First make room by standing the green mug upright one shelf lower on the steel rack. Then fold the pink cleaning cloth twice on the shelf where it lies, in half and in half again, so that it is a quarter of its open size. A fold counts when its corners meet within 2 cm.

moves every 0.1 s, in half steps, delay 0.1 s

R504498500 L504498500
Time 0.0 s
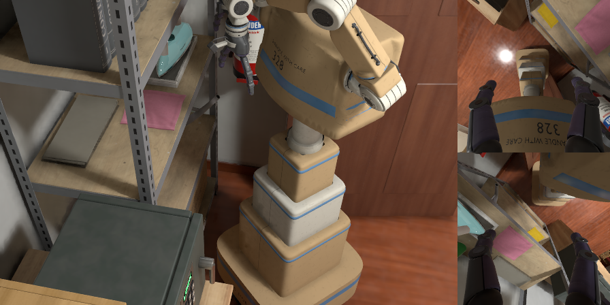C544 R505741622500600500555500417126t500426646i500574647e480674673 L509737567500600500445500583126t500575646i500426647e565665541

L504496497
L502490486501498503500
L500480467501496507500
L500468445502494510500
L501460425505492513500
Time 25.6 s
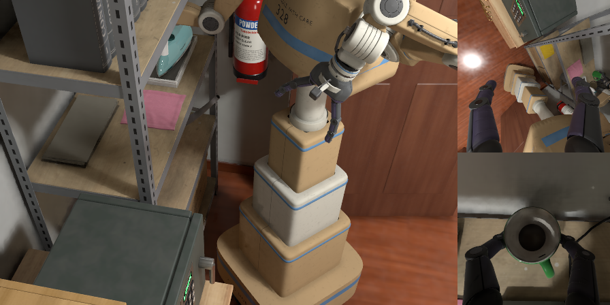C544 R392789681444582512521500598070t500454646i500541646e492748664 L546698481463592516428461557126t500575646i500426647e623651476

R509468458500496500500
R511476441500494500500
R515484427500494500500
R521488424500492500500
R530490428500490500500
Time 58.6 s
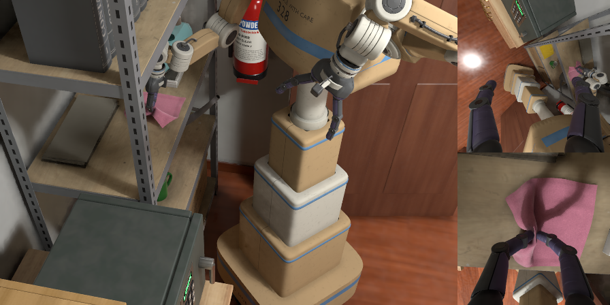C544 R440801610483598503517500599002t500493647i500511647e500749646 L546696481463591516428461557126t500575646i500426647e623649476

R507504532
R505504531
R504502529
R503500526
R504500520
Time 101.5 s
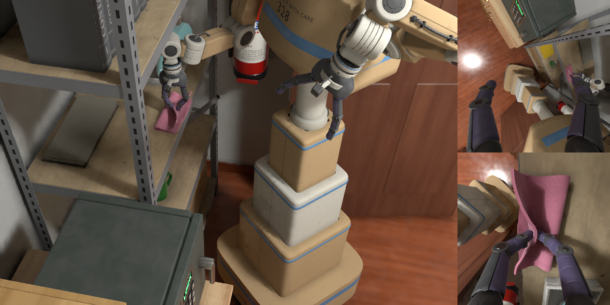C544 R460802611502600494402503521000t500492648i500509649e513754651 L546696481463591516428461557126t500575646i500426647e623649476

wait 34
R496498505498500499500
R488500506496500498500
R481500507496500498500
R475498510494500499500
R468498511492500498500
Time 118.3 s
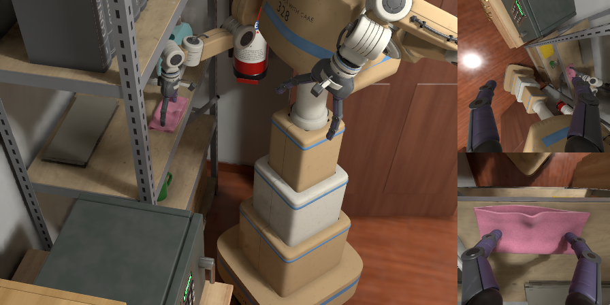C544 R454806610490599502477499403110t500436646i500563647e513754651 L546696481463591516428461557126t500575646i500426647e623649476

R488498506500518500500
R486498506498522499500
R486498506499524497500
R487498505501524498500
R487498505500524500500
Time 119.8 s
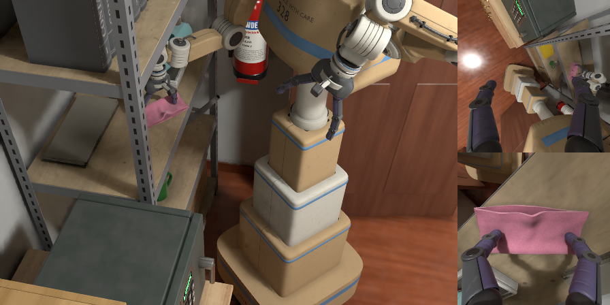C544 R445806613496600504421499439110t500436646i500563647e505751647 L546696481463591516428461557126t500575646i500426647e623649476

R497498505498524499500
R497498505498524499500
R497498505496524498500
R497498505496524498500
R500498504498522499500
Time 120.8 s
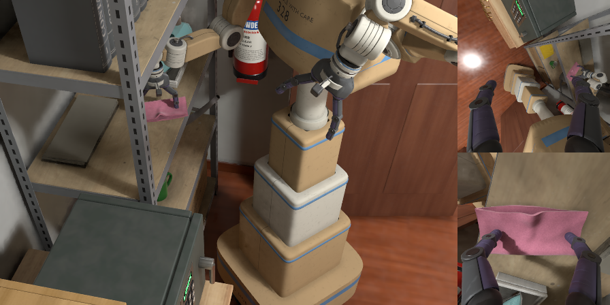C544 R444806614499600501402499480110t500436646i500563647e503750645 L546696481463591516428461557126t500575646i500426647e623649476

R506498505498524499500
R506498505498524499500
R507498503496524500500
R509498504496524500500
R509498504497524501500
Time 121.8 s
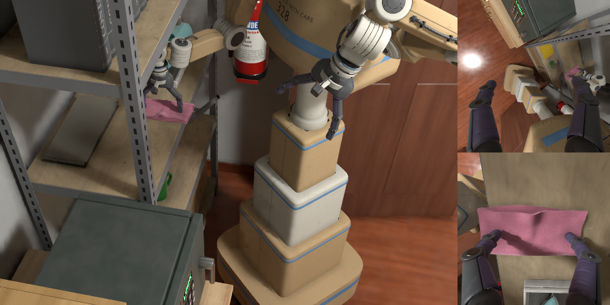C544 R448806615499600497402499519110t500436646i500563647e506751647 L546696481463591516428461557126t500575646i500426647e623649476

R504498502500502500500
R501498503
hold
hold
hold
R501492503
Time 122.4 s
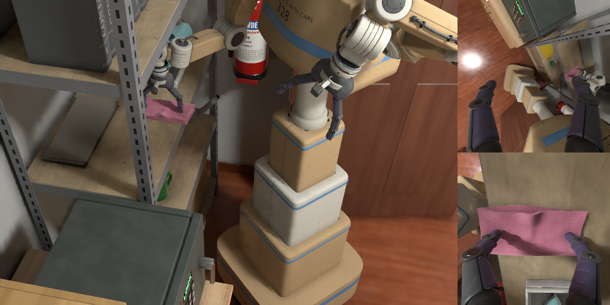C544 R448806615499600497402499521110t500436646i500563647e506751647 L546696481463591516428461557126t500575646i500426647e623649476

R503484504
R506478501501500503500
R510474498502500505500e486498520
R515476496505500509500
R521480494506500512500
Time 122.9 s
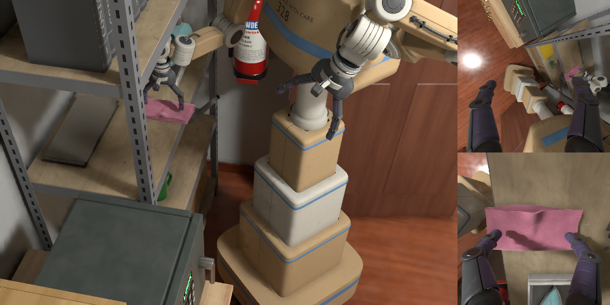C544 R450801614495600498402496521110t500436646i500563647e504751650 L546696481463591516428461557126t500575646i500426647e623649476

R521488494506500512500
R520492496505500509500
hold
R504498502500500500500
hold
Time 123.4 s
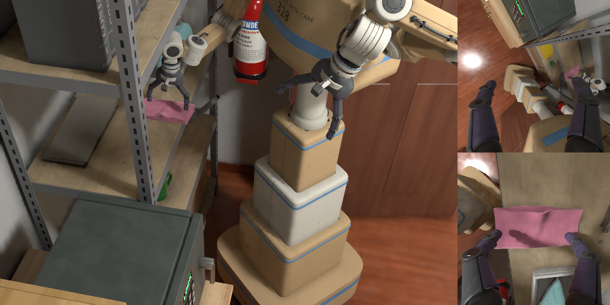C544 R454799612488599503403487520110t500436646i500563647e503751657 L546696481463591516428461557126t500575646i500426647e623649476

hold
R506498501501500503500t500507500i500494500
R512498497501500507500t500513500i500488500
R521498494504500511500i500488500
R528496493506500514500t500507500i500488500
R528498493507500517500t500504500i500488500
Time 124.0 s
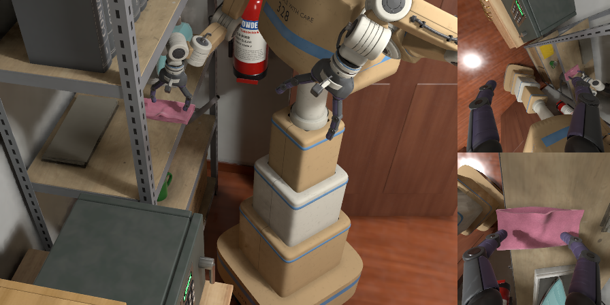C544 R456799611483598505404482520089t500448646i500553647e502751660 L546696481463591516428461557126t500575646i500426647e623649476

R529500492507502519500t500504500i500488500
R531500491507502519500t500506500i500495500
R532500493507502519500t500508500i500496500
R530502492508502520500t500503500i500499500
R528506493511502519500t500506500i500484498
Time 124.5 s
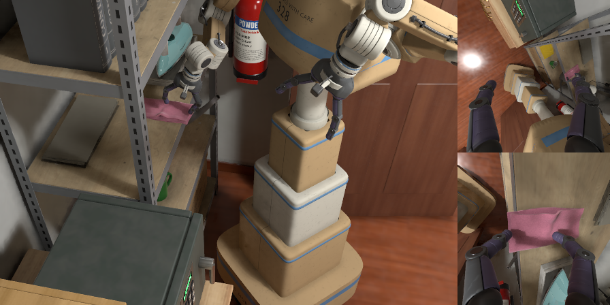C544 R463799609465593512409463519068t500456646i500540647e492745665 L546696481463591516428461557126t500575646i500426647e623649476

R525512494511502519500t500504500i500499500
R522516495509504518500t500512499i500485498
R512520497505502513500t500501500i500506501
R504524500503500508500
R500526504500500504500
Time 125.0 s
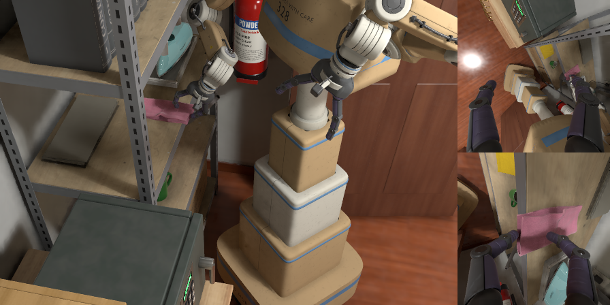C544 R468803607450584521418446517047t500466646i500529646e485741657 L546696481463591516428461557126t500575646i500426647e623649476

R497524505499500502500i500504500
R488516506
R481508507
R480500508
R485498508
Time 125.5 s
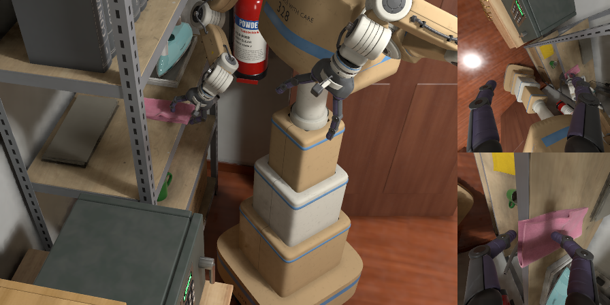C544 R467809607448582522419444517060t500462646i500538647e488743657 L546696481463591516428461557126t500575646i500426647e623649476

R491494505
R496490503
R499488502
R501486503
R500484504
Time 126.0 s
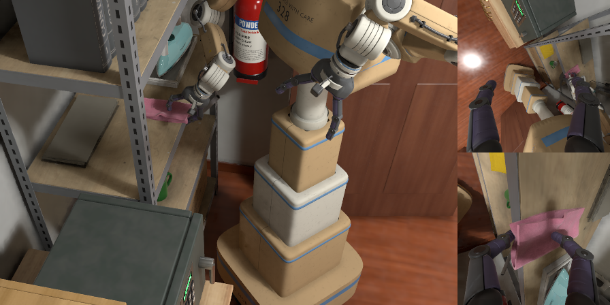C544 R463808608448583522419444517060t500462646i500538647e487743658 L546696481463591516428461557126t500575646i500426647e623649476

R498484504
R498486504
R499490502
hold
R501496503
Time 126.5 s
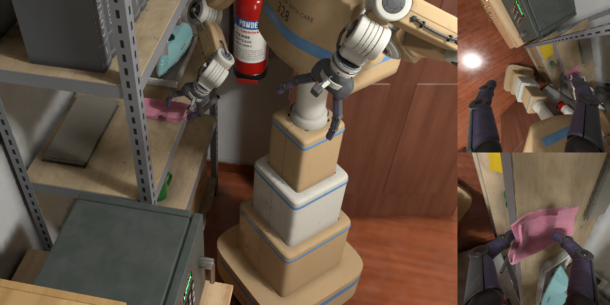C544 R463804608448583522419444517060t500462646i500538647e485741658 L546696481463591516428461557126t500575646i500426647e623649476

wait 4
R501496503
R501494503
R503492504
R504488502
R502488501
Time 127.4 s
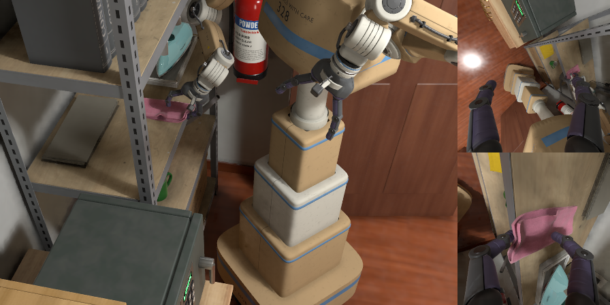C544 R463804608448583522419444517060t500462646i500538647e485741658 L546696481463591516428461557126t500575646i500426647e623649476

R499488502
R498490504
R500492504
hold
hold
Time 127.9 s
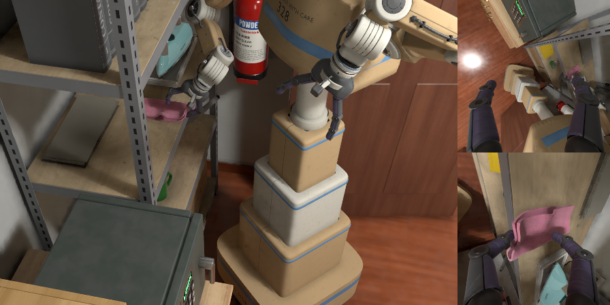C544 R463801608448583522419444517060t500462646i500538647e484740659 L546696481463591516428461557126t500575646i500426647e623649476

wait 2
R504500502t500505500i500495500
R505502503
R505502503t500505500i500495500
Rt500505500i500495500
R504500502t500505500i500495500
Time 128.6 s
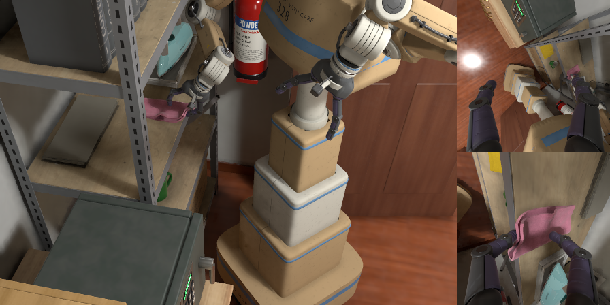C544 R464802608448582522419444517051t500466646i500534647e484740658 L546696481463591516428461557126t500575646i500426647e623649476

R504502500t500505500i500495500
R506502501t500505500i500495500
Rt500505500i500494500
R503500504t500505500i500494500
R505500503t500505500i500494500
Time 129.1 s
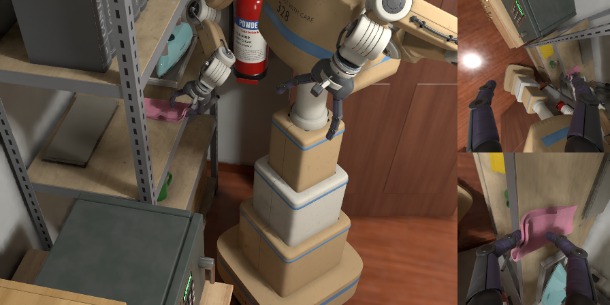C544 R465803608448582522419444517036t500474646i500527647e484740658 L546696481463591516428461557126t500575646i500426647e623649476

R505500503t500505500i500494500
R504500502t500505500i500494500
R504502502t500505500i500494500
R505502503t500505500i500494500
Rt500505500i500494500
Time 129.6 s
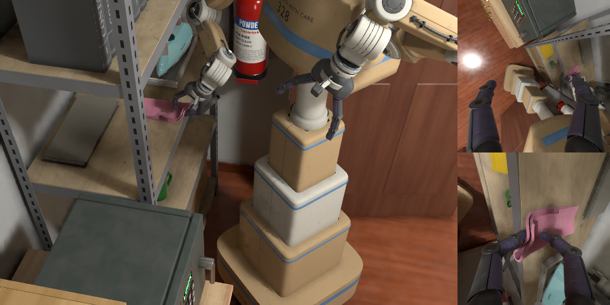C544 R466803608448583522419444517021t500481646i500519647e485741657 L546696481463591516428461557126t500575646i500426647e623649476

R504500502t500505500i500494500
R504500502t500505500i500494500
R504500502t500505500i500494500
R504500502t500505500i500494500
R505502503t500506499i500493499
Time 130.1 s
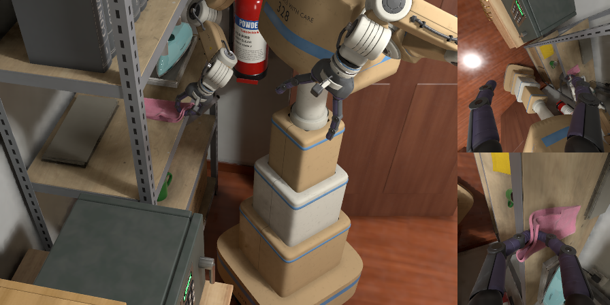C544 R466804608448583522419444517006t500488646i500511647e485741657 L546696481463591516428461557126t500575646i500426647e623649476

Rt500507499i500492499
R504500502t500505498i500492497
R504502502t500509496i500486494
R505502503t500511495i500484493
hold
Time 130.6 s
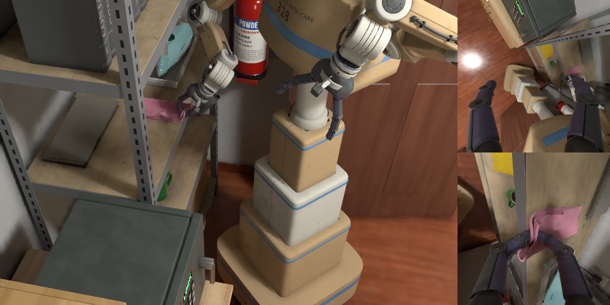C544 R467805607448582522419444517003t500489648i500509648e485741657 L546696481463591516428461557126t500575646i500426647e623649476

R504500502
R504502502
hold
hold
R503498504
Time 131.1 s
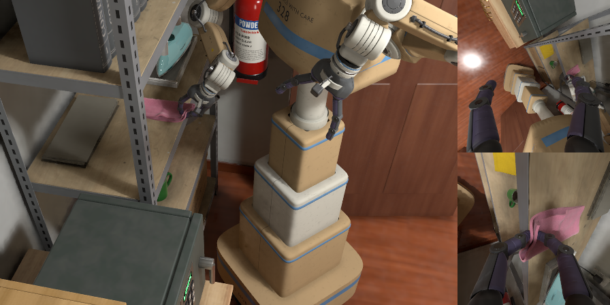C544 R468806607448582522419444517003t500490647i500509648e486742656 L546696481463591516428461557126t500575646i500426647e623649476

hold
R501498503
hold
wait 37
R499496502499500497500
R498492504498500495500
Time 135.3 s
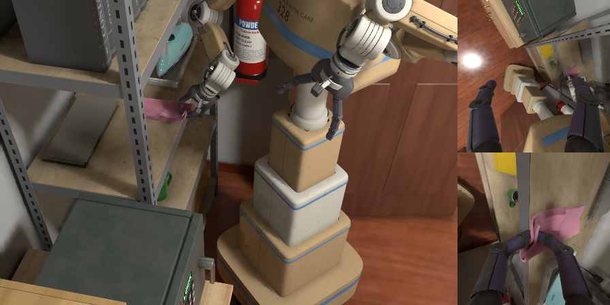C544 R468806607448583522419444517003t500490647i500509648e486742656 L546696481463591516428461557126t500575646i500426647e623649476

R497488505495498491500
R493486505493498488500
R488484506493498483500
R486484506492498480500
R483484507491498482500
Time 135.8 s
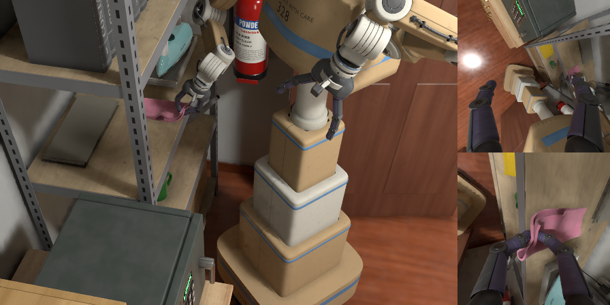C544 R466803608459590516412456518003t500490647i500509648e489744662 L546696481463591516428461557126t500575646i500426647e623649476

R481484507491498482500
R479484506491498482500
R478486509491498482500
R475488510490500484500
R473488509490500484500
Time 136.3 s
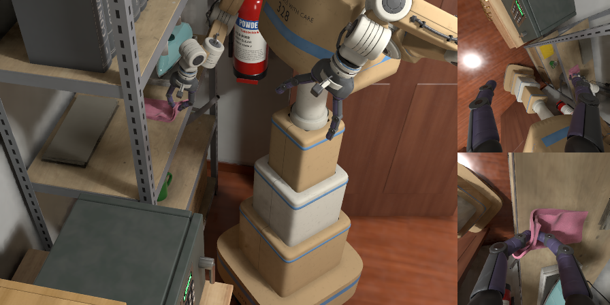C544 R461799609476597507405475520002t500490647i500509648e499749664 L546696481463591516428461557126t500575646i500426647e623649476

R473490509492498485500
R471496510491498487500
R471498510491498491500
R473496509493498492500
R471496508495500493500
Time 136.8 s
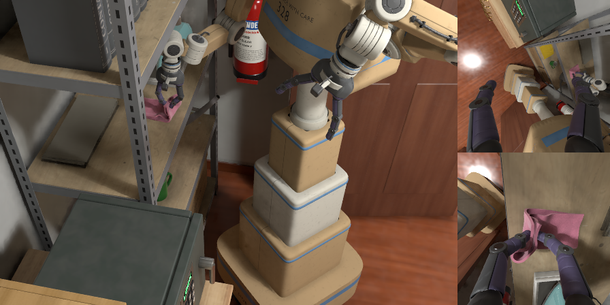C544 R453798611489599498403489520002t500490647i500509648e506752656 L546696481463591516428461557126t500575646i500426647e623649476

R471498508494500495500
R476498508495500497500
R481498507
R488498507498500499500
R490496506
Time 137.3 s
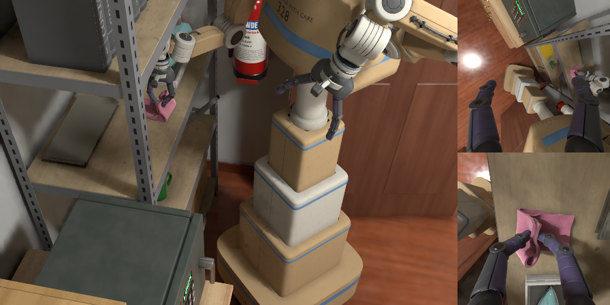C544 R447798612493600494402495520002t500490647i500509648e505752650 L546696481463591516428461557126t500575646i500426647e623649476

R496498505499500502500
hold
hold
hold
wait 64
R496498503498500499500
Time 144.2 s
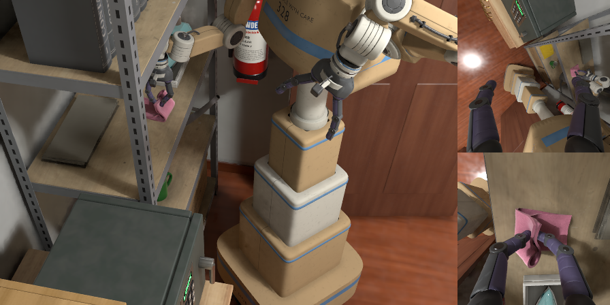C544 R446798612493599493402494520002t500490647i500509648e505752649 L546696481463591516428461557126t500575646i500426647e623649476

R494498504497500496500
R488498506497500496500
R484498506496500498500
R479500507495500496500
R477500507494500495500
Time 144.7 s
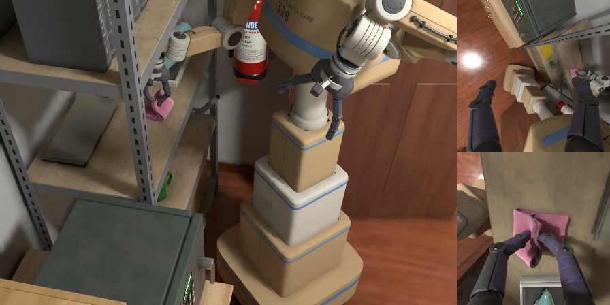C544 R443799613495599491402497520002t500490647i500509648e504751646 L546696481463591516428461557126t500575646i500426647e623649476

R476500508494500495500
R474502507494500495500
R474502507494500495500
R476502508494500495500
R480502508493502497500
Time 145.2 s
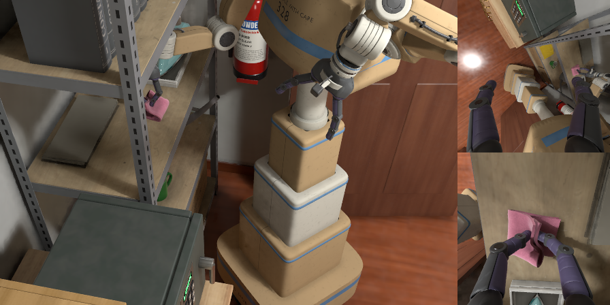C544 R436800614501599485402504520002t500490647i500509648e499747640 L546696481463591516428461557126t500575646i500426647e623649476

R484500506495502497500
R489498504497500496500
R494500504497500496500
R496498503
hold
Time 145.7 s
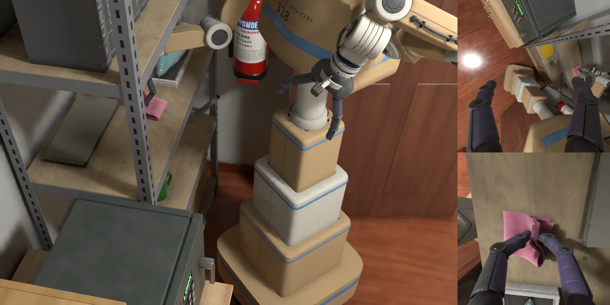C544 R432800615505598480403509521002t500490647i500509648e494744637 L546696481463591516428461557126t500575646i500426647e623649476

hold
hold
hold
R500498504
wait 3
R503498504
hold
hold
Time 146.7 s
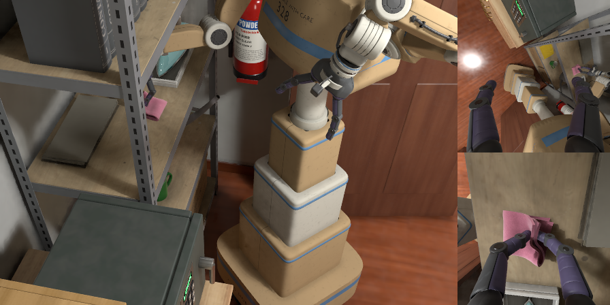C544 R432800615505598480403509521002t500490647i500509648e494744637 L546696481463591516428461557126t500575646i500426647e623649476

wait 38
R498496504
R496496505498500499500
R496494505
R495494506496500498500
R495494506
